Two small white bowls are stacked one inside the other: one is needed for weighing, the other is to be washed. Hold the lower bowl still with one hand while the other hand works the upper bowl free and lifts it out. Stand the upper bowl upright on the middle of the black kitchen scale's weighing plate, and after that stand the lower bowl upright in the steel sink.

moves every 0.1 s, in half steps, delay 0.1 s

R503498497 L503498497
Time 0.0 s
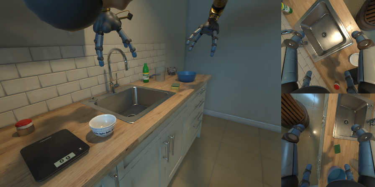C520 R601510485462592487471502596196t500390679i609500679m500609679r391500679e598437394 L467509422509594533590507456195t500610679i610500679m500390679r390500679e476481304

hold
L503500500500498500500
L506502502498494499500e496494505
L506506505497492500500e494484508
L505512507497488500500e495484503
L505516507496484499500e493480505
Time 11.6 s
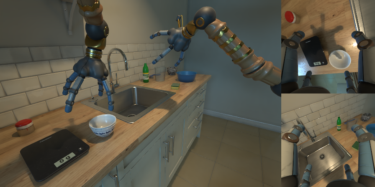C520 R534510454456542580568573498196t500390679i609500679m500609679r391500679e642543371 L441553380471596495521511597195t500610679i610500679m500390679r390500679e477409312

R444500446543466473500e521508512
R443506440543466473500e520508511
R445512434544466472500e520508511
R448518428546466473500e521508509
R451524424544466474500e521508509
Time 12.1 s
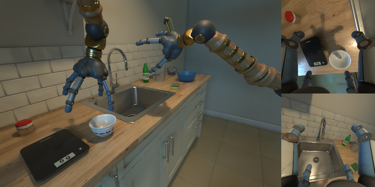C520 R519511440442525578578546543196t500390679i609500679m500609679r391500679e649546374 L441553380471596495521511597195t500610679i610500679m500390679r390500679e477409312

R457530417544468474500e521508509
R459536414543468476500e521508507
R463540413542468475500e519508505
R469544412540470476500e518506507
R476546410539470481500e519506505
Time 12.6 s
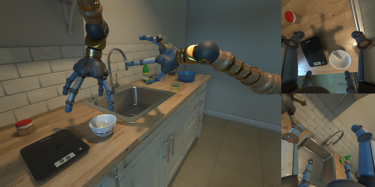C520 R505520418425512565566500575196t500390679i609500679m500609679r391500679e655549375 L441553380471596495521511597195t500610679i610500679m500390679r390500679e477409312

R480548411537470481500e519506505
R484552412535472482500e517506504
R490550414534474484500e515506504
R493548417531474484500e513504503
R497546422529476487500e512504502
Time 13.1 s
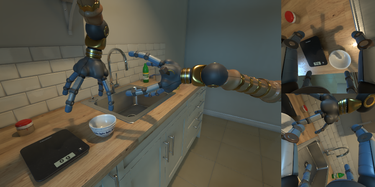C520 R499535390411507545538457582196t500390679i609500679m500609679r391500679e661551375 L441553380471596495521511597195t500610679i610500679m500390679r390500679e477409312

R500544428526478490500e510502503
R504542433523480491500e509502505
R506538440520482491500e507502504
R506534445516484493500e505502504
R506526455515486494500e502500504
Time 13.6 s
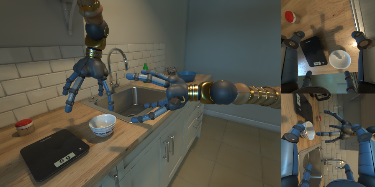C520 R498547371405507529518436574196t500390679i609500679m500609679r391500679e665553375 L441553380471596495521511597195t500610679i610500679m500390679r390500679e477409312

R506522464514490496500e502498504
R507516472510492498500
R505512478505494497500
R503506487503496497500
hold
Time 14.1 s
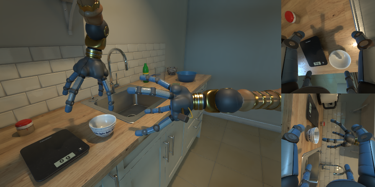C520 R499552363403508522510428569196t500390679i609500679m500609679r391500679e667553375 L441553380471596495521511597195t500610679i610500679m500390679r390500679e477409312

R504498498
hold
hold
R486504501t500503500i497500500m500497500r503500500 Lt500497500i497500500m500503500r503500500
R466512506t500508500i492500500m500492500r508500500 Lt500492500i491500500m500509500r509500500
R444522511t500512500i488500500m500488500r512500500 Lt500488500i488500500m500512500r512500500
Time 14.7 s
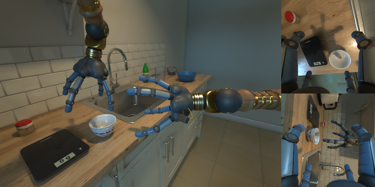C520 R498553363403509522509428569196t500391679i609500679m500609679r391500679e666552376 L441553380471596495521511597195t500609679i609500679m500391679r391500679e477409312

R428530515t500510500i489500500m500489500r511500500 Lt500490500i489500500m500511500r511500500
R421534518t500502500i499500500m500499500r501500500 Lt500492500i489500500m500511500r511500500
R418532518t500500501i495500501m500495501r505500501 Lt500495500i489500500m500511500r511500500
R421528518t500498500i498500500m500498500r502500500 Lt500495500i489500500m500511500r511500500
R428524515t500502499 Lt500494500i489500500m500511500r511500500
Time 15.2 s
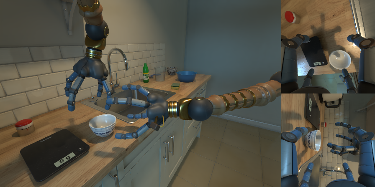C520 R477562368403508522510428569177t500401679i598500679m500598679r402500679e646543378 L441553380471596495521511597166t500594679i591500679m500409679r409500679e477409312

R439520514t500502499i502500499m500502499r498500499 Lt500493500i489500500m500511500r511500500
R449512512t500504500i496500500m500496500r504500500 Lt500492500i496500500m500504500r504500500
R464504506t500502500i500500499m500500499r500500499 L504498498t500491500i495500500m500505500r505500500
R477500502t500503500i496500500m500496500r504500500 L505500497t500491500i496500500m500504500r504500500
R490500502t500506501i492500501m500492501r508500501 L509508492501498496500t500502500i497500500m500503500r503500500e494526482
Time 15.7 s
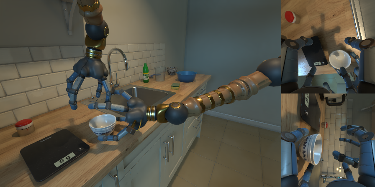C520 R460566371403508522510428569169t500405679i593500679m500593679r407500679e627531374 L441553380471596495521511597143t500583679i579500679m500421679r421500679e477409312

R500496500500500500500t500504500i496500500m500496500r504500500 L514518486503498487500t500499500i491500500m500509500r509500500e493536471
R504498498t500508500i492500500m500492500r508500500 L522526479504500480500t500498500i499500500m500501500r501500500
Rt500509499i490500499m500490499r510500499 L529526480504500473500t500494500
Rt500509500i489500500m500489500r511500500 L538526482506500471500
Rt500507500i489500500m500489500r498500500 L542526483506500474500
